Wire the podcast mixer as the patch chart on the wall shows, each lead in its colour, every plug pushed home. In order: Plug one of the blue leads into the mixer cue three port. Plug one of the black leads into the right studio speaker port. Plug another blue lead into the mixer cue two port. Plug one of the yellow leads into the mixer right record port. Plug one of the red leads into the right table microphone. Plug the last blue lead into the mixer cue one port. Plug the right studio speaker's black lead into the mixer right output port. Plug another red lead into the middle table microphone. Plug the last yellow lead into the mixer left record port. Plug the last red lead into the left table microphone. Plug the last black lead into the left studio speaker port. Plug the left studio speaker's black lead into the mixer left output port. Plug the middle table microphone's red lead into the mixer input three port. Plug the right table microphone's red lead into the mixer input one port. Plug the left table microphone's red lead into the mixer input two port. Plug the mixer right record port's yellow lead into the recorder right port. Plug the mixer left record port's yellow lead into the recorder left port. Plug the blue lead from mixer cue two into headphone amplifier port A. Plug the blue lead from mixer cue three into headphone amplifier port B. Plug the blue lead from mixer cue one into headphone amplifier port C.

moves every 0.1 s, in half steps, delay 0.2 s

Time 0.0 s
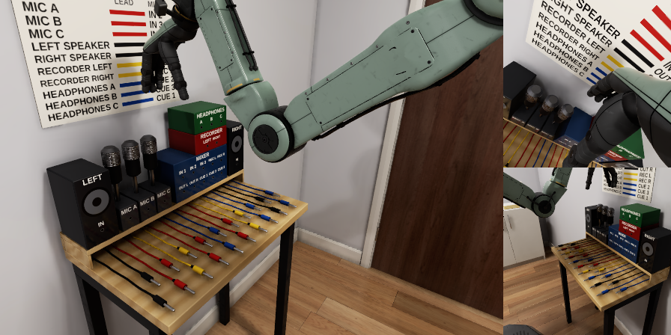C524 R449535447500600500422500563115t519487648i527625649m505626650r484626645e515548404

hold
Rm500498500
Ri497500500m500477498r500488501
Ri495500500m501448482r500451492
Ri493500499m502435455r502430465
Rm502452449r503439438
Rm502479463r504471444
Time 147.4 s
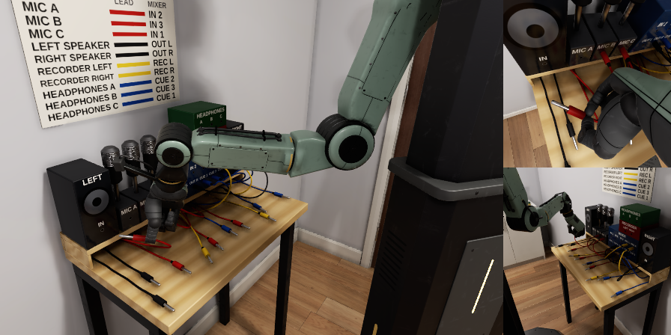C524 R445615403478590461491537592000t522545628i525565630m508554576r486551567e549553407

R490512524493566515500
R489522522495562513500
R487528520499556514500
R488530516501544513500
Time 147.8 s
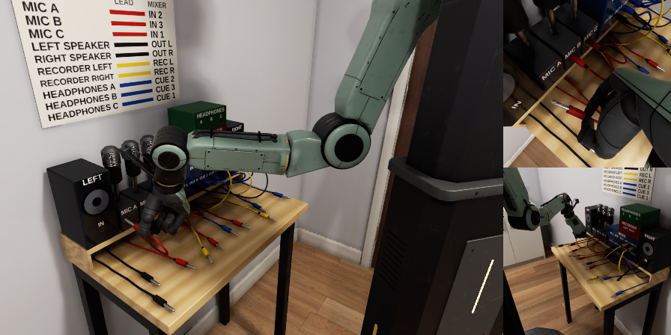C524 R441616409452583474533546582000t522545628i525565630m508554576r486551567e547552407

R489528512504534509500
R490520508505524505500
R493514505503514503500
R495506503502506502500
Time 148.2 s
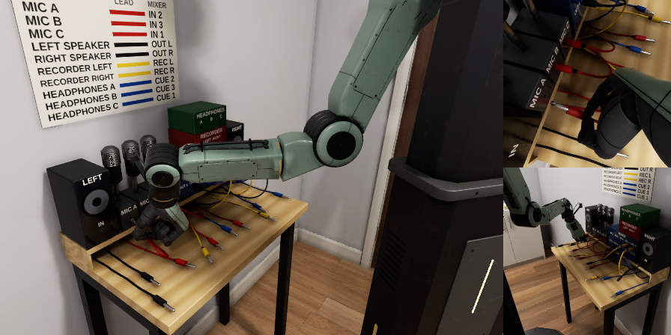C524 R438622414438578494556550567000t522545628i525565630m508554576r486551567e542551406

hold
hold
R499502504
R496504507
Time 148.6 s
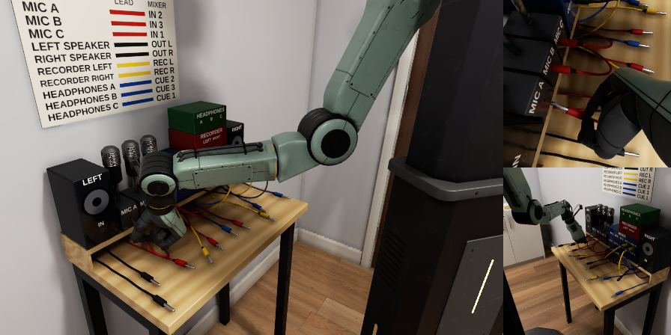C524 R436624415436577499559550564000t522545628i525565630m508554576r486551567e540550405

R492502508
R490502510
R492502508
R492500506
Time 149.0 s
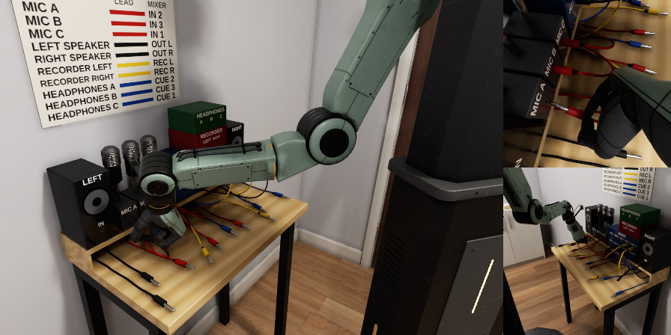C524 R436624416436577499559549564000t522545628i525565630m508554576r486551567e539549405

R492498506
R494498507
R497496505501500496500
R497492505502498492500
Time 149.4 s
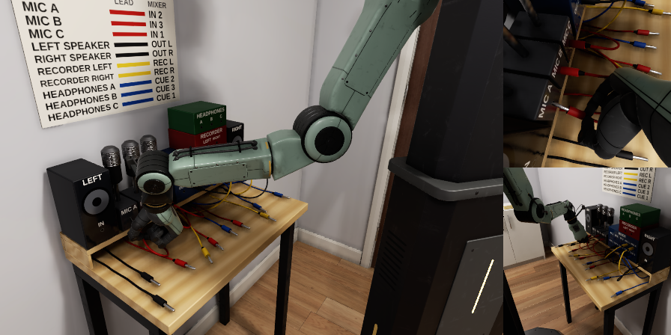C524 R434624418436577499559550564000t522545628i525565630m508554576r486551567e537548406

R499484506502496490500
R501478504503494486500
R501476506504492484500
R499476506504492484500
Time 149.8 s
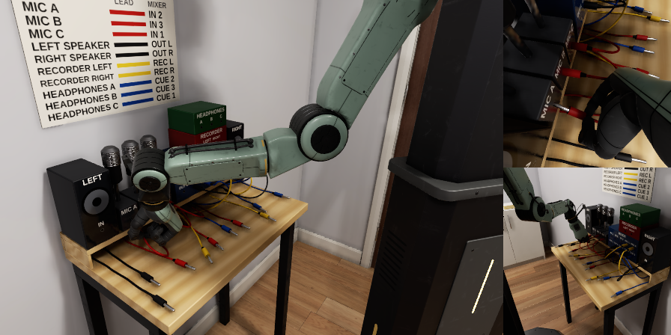C524 R434623418441580499561546565000t521546628i525565631m508554576r486551567e535548406

R499476506504494484500
R499478506504494484500
R499482506503496486500
R501488504502496490500
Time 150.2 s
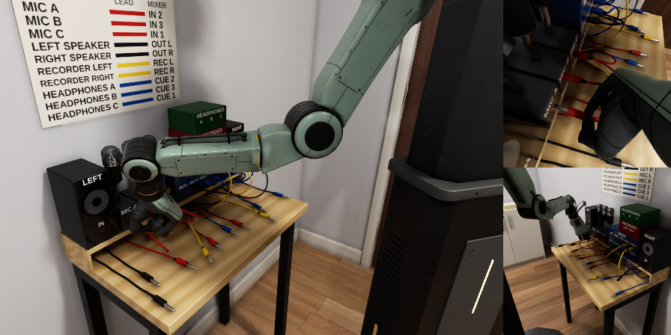C524 R436619419451587498562537569000t521546628i525565631m508554576r486551567e532546405

R499492504
Rt502508496i502492495r500501500
R500496500t502509496i502491495
Rt502510496
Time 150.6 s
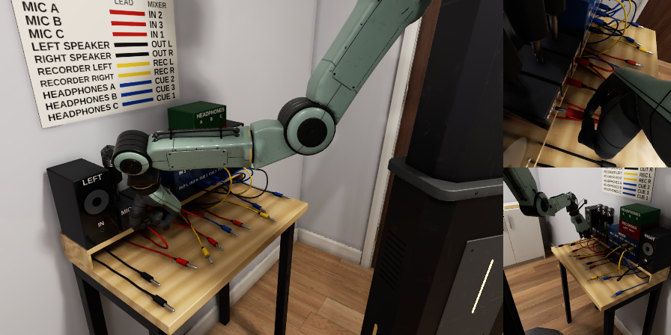C524 R436617420457590498562531572000t521546628i525565631m508554576r486551567e529544405

hold
Ri501490494
R498500502504500499500
R493500503509502496500
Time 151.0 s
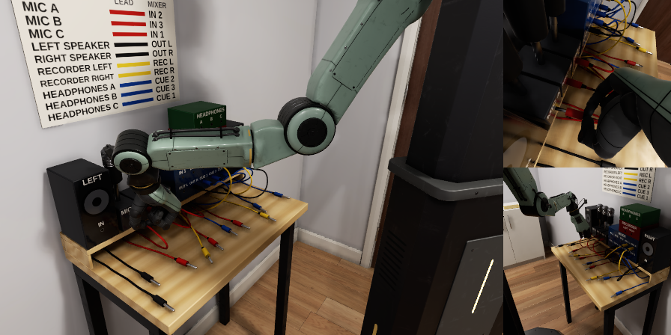C524 R436617420457590498562531572000t522546629i525566632m508554576r486552567e529544405

R489500504516502493500
R484500507525502491500
R482500508525502489500
R479496510520502494500
